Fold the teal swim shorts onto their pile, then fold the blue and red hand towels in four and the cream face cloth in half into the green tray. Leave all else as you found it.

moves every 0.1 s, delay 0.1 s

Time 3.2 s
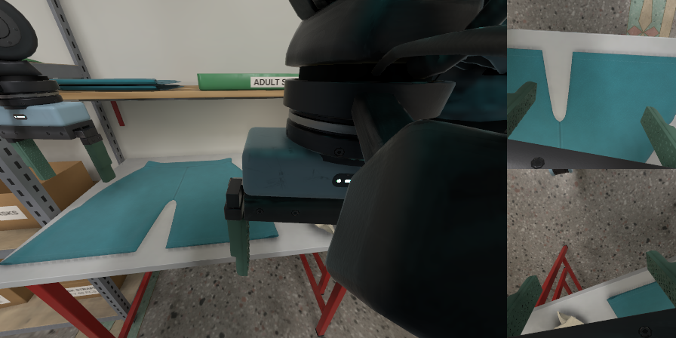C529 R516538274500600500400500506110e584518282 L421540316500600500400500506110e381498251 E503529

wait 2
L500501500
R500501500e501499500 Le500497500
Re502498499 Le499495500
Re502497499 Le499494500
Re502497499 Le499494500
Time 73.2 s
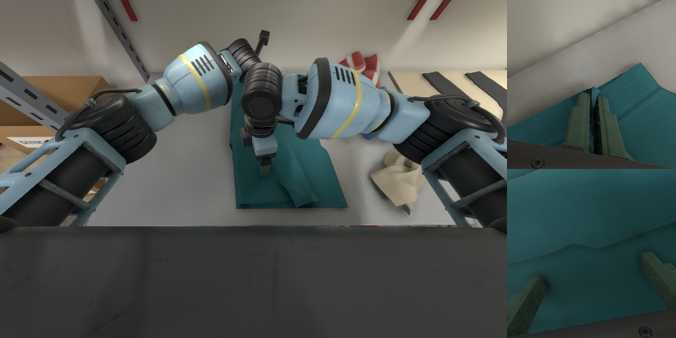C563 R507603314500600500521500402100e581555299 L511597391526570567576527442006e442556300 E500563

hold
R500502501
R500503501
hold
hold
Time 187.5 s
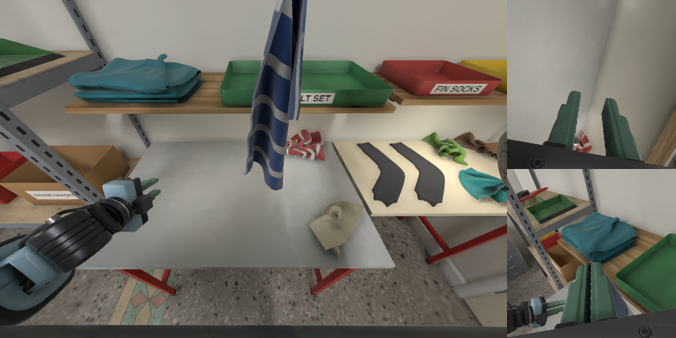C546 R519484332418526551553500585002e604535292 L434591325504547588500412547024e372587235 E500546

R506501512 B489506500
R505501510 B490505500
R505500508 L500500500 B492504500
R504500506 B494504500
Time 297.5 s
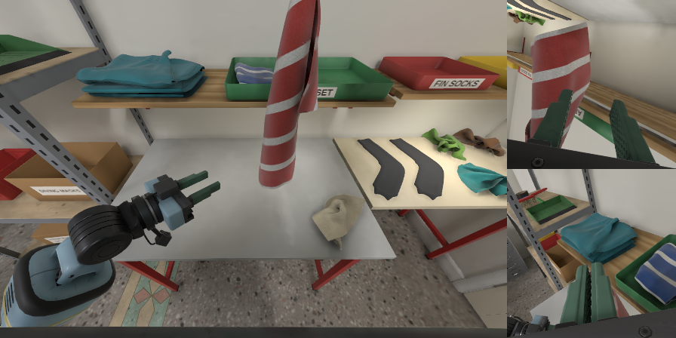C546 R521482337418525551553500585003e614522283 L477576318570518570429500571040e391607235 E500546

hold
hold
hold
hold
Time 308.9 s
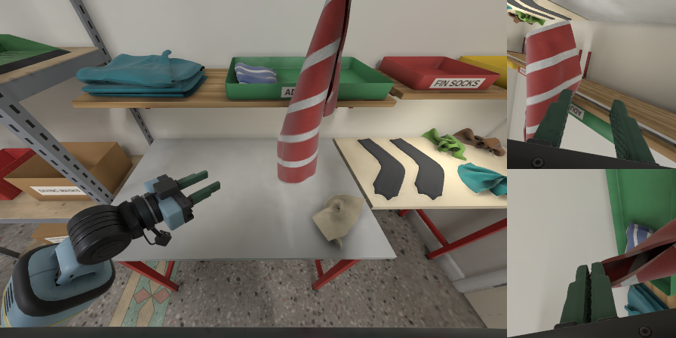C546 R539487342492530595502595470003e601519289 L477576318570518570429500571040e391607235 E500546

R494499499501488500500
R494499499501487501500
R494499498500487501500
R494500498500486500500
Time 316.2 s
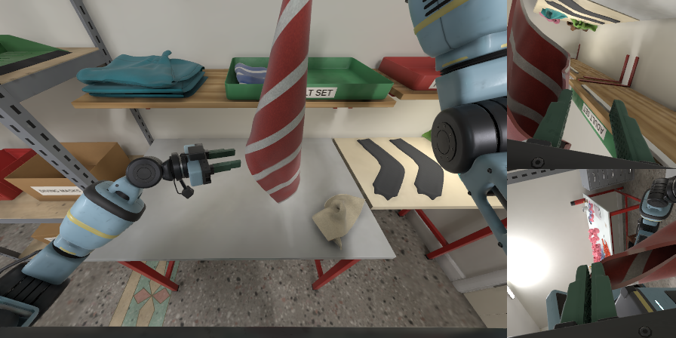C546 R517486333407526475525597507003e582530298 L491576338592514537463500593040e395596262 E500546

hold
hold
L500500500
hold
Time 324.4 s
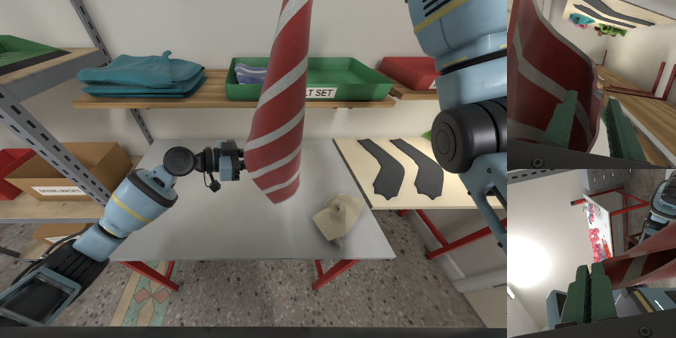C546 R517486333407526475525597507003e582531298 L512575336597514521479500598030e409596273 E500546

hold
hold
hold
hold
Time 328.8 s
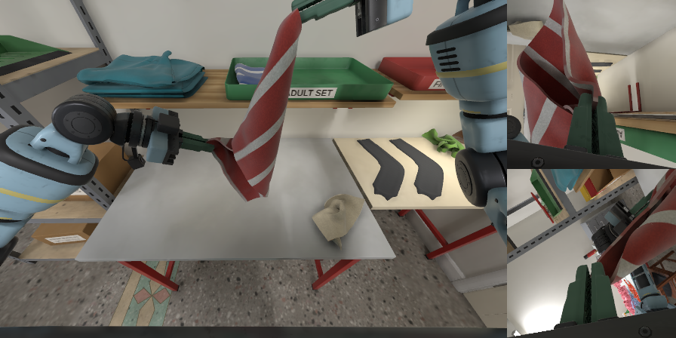C546 R517502331407535508531590469003e599545293 L476561331578554533478474594003e382571270 E500546

R499518496493512497500e516503492 L472492495504498512500
R499519495493512497500 L472492494504498512500
R498521494493512497500 L472492494503498511500
R498522494493512496500 L472492494503499511500
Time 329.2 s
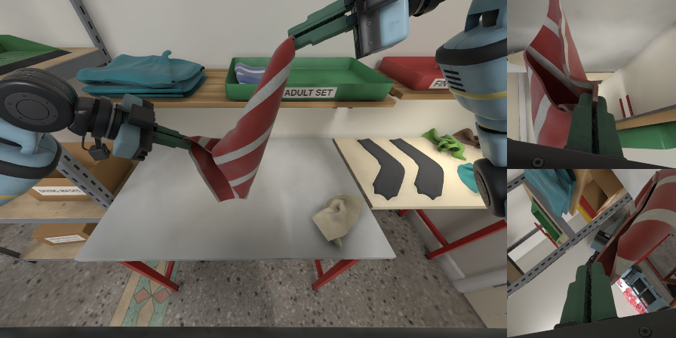C546 R517510329411541520528585455003e606547290 L463558329565565539480465592003e376563267 E500546

R497523493493512496500 L472493494504499512500
R496524493493512497500 L473493493504498512500
R496524493493512497500 L474494493503498511500
R497524493493511497500 L474494494503498511500
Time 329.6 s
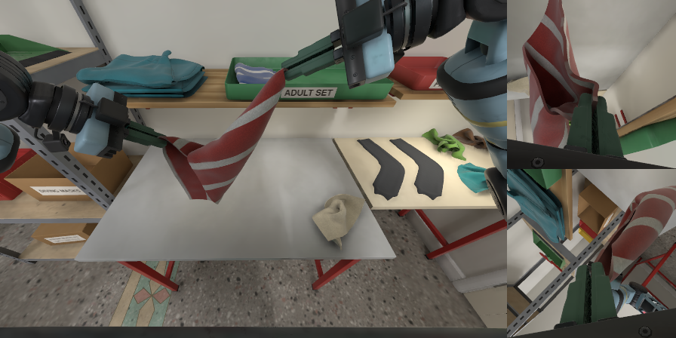C546 R515520326418548531523578442003e610548287 L451554326552573544485457589003e371557263 E500546

R497524493493511497500 L475495494503498511500
R497524493493511496500 L476496494504499510500
R497523494494510496500 L477497494503499509500e490488485
R496523495495510497500 L476498495503499510500e491489486
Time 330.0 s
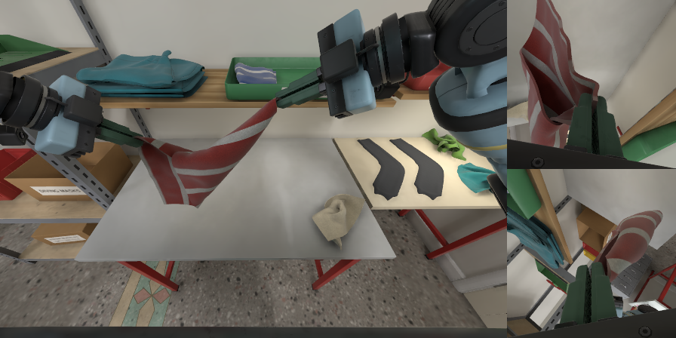C546 R514531323427555539516570430003e611549286 L440552323539578549490451586003e367552258 E500546

R497523495495509497500 L478498495503499509500
R497523495494509498500 L480498495503498508500
R497522495495508498500 L481498496503498508500
R497522495495508497500 L481499496502499508500
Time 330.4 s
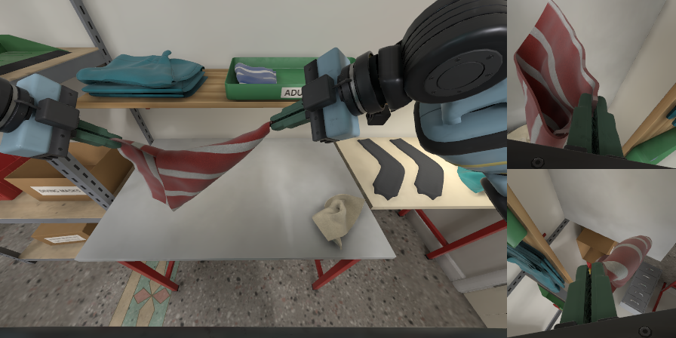C546 R512541321435561544508564423003e610551287 L431551321528580553495446584003e364548252 E500546

R497520496495507498500 L483499496502499507500
R498519496496507498500e498501501 L485499496502499506500
R499512497 L491499498501500504500
hold
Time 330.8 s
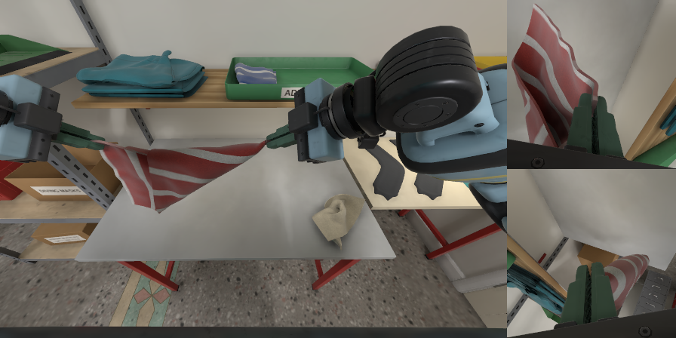C546 R511550319442567547501558418003e609552288 L423551319518581556499443582003e362546247 E500546

hold
hold
L500500500501500500500
hold
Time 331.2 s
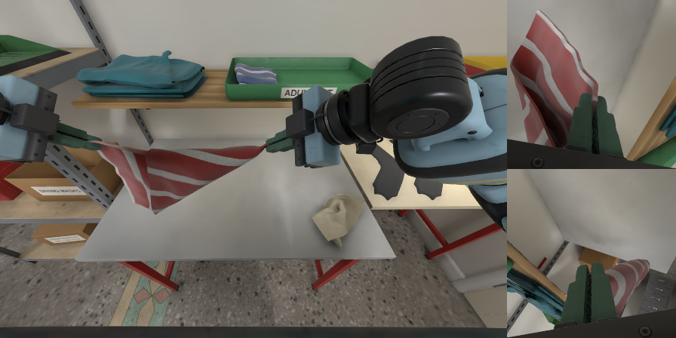C546 R511551319443567547500558418003e609552288 L422551319517581556500443582003e361546247 E500546

hold
hold
hold
hold
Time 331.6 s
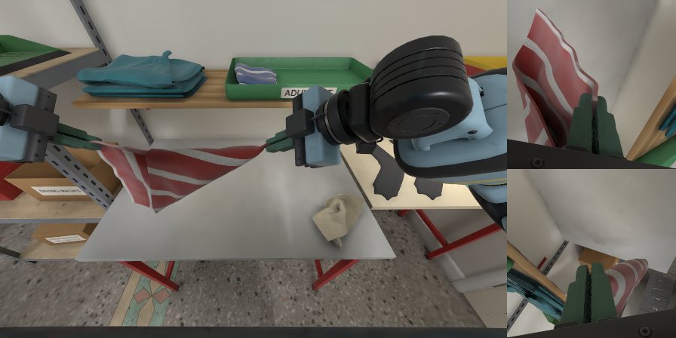C546 R511551319443567547500558418003e609552288 L422551319517581557500443582003e361546247 E500546

hold
hold
hold
hold
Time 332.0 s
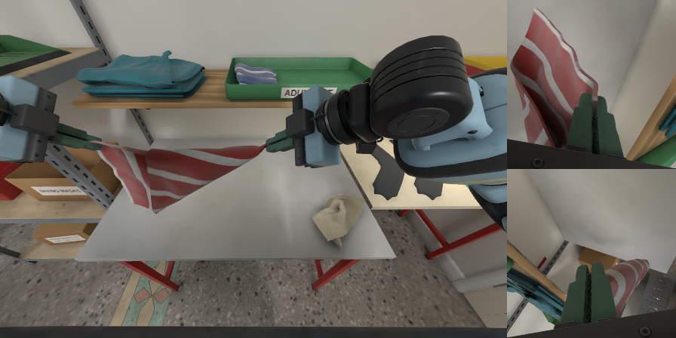C546 R511551319443567547500558418003e609552288 L422551319517581556500443582003e361546247 E500546

hold
hold
hold
hold
hold
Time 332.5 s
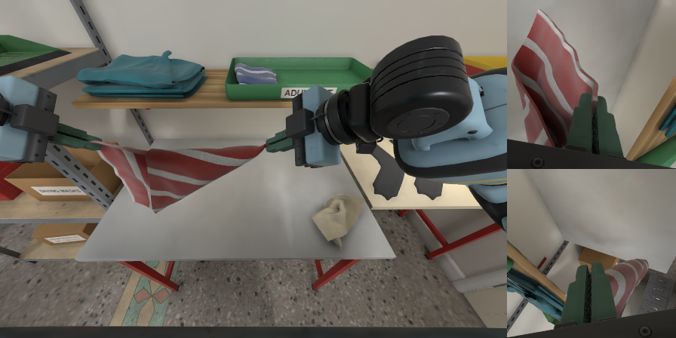C546 R511551319443567547500558418003e609552288 L422551319517581556500443582003e361546247 E500546

hold
hold
hold
R502504494498500500500 L502504494498500500500
R504508488497500500500 L503508488496500500500
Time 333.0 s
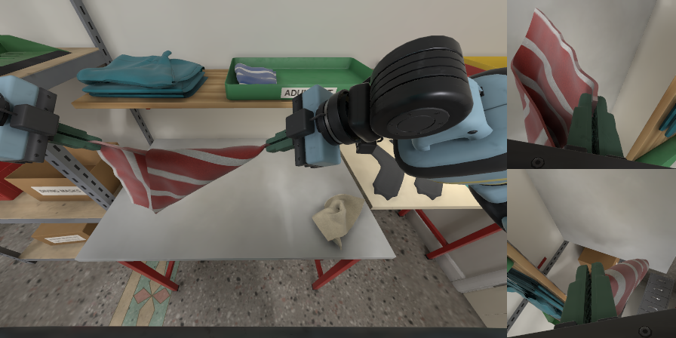C546 R511551319443567547500558418003e609552288 L422551319517581556500443582003e361546247 E500546

R504510486497500500500 L504510485496500500500
R504511487497500500500 L504511486495500500500
R504513488497500500500 L503513488495500500500
R503514490497500500500 L503514490495501500500
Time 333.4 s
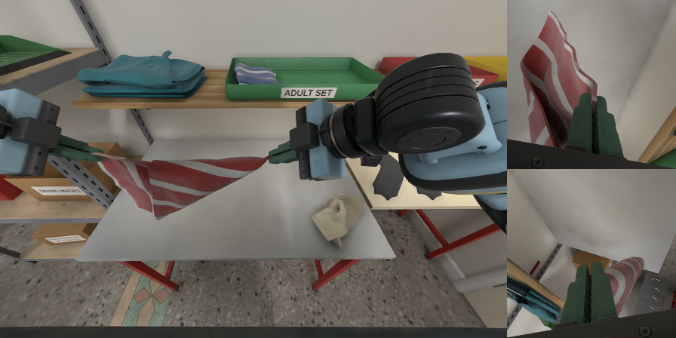C546 R513555314443569544500554416003e611554286 L424555314517584551499448585003e361546245 E500546

R502515493497500500500 L502515493495501500500
R501516496497500500500 L500516497495500500500
R500519499497500500500 L500519499496500500500
R500521500497500500500 L500522500497500501500
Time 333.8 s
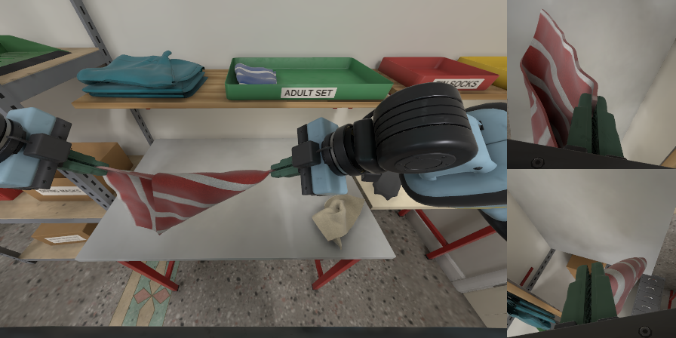C546 R513562310443571541500550414003e613558284 L425562311518587545500454589003e360547243 E500546

R500522500 L500522500498500501500
R500522500498500500500 L500521500498500500500
R500520503 L500520503498500500500
R501518508498500500500 L500518508497500500500
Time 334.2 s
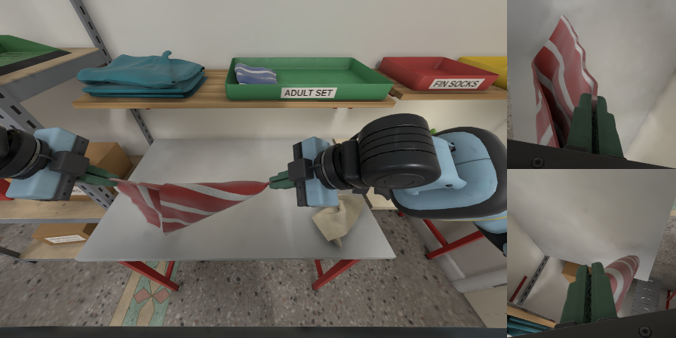C546 R513571310443572538500547412003e614563281 L425571311517589542500458591003e360549241 E500546

R500517515 L500517515497500500500
R500517520498500500500 L500517520497500500500
R500516521 L500517521
R500516521499501500500 L499516521498500500500
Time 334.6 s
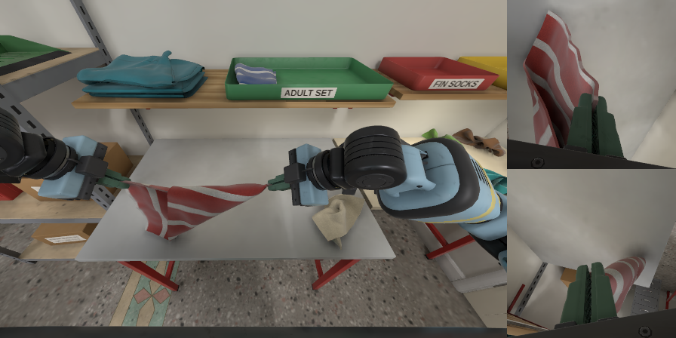C546 R513579316442573536500545411003e614567280 L425579316517591538500461592003e362553246 E500546

R500516520499501500500 L500516520498500500500
R500516519499500500500 L500515520498500500500
R500516519 L500515519
R500515520 L500515520499500501500
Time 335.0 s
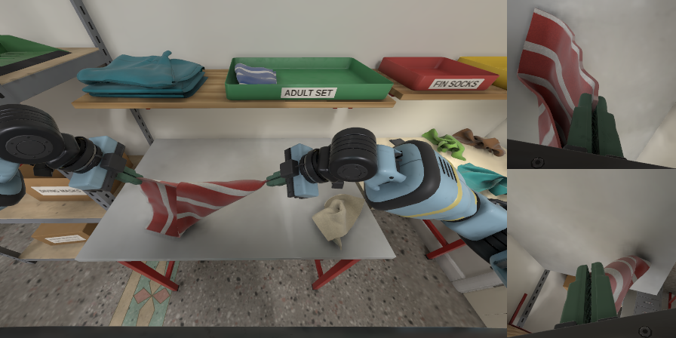C546 R513586325443574535500543410003e612570280 L425586325518592535500464593003e365558252 E500546

R500515520499500500500 L500516520
R500516520 L500516520499500500500
R500516520 L499516519e508505511
R500516519 L500516519e508504511
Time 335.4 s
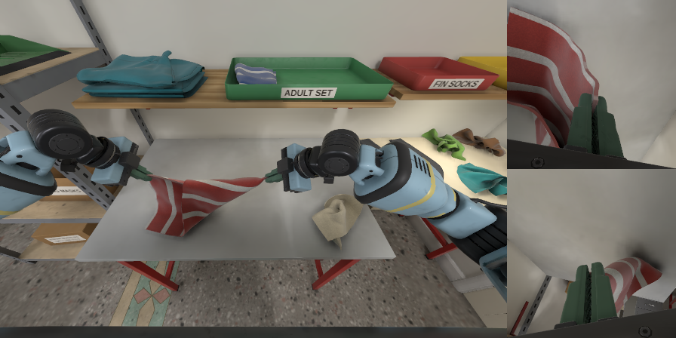C546 R513593334442574534500542409003e610573280 L425593334517592534500466594003e369562257 E500546

R500516519 L500515519
R500516519 L500516519
R500515519 L499516518
R500515518 L500515518
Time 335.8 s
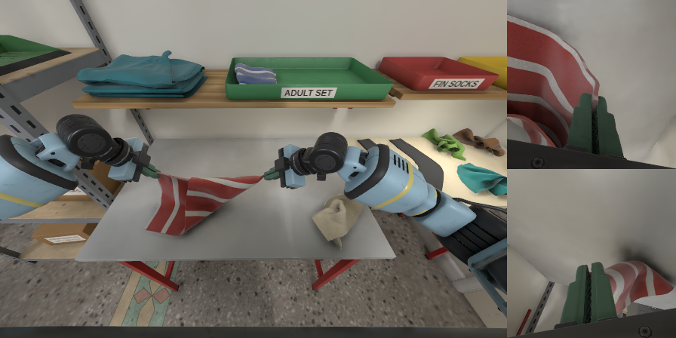C546 R513600343442574534500542409003e606575281 L425600343517592534500466594003e373565262 E500546

R500515518 L500515518
R501515518 L500515519
R500514520 L500514520
R500513521 L500512521501500500500
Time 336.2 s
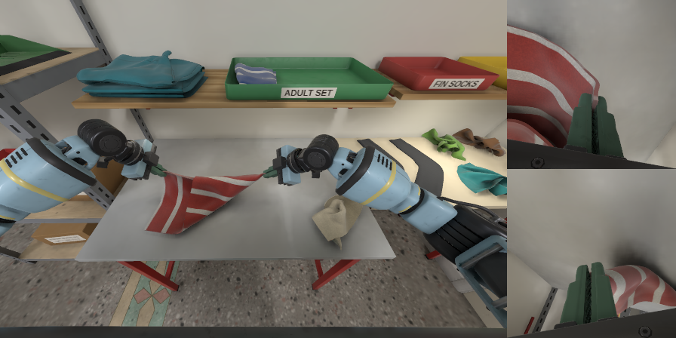C546 R513606351442574535500542409003e602577283 L425607351517592534500466594003e377568266 E500546

R500511521 L500511521
R500511520e488498507 L500512520502500500500
R500512517500500499500 L500512516
R500512512 L500513512
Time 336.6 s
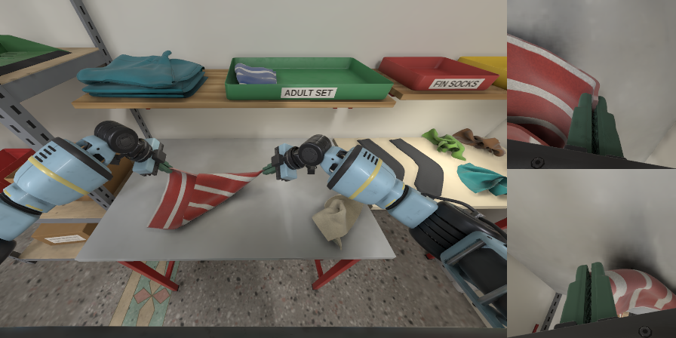C546 R513612360442574535500542409003e597577285 L425612360518592535500464593003e383570271 E500546

R500513506499500500500 L499513506499500501500
R500514502498500500500 L500514502497500501500
R500515500497500500500 L500515500495500500500
R500516499496501500500 L500516499494500500500
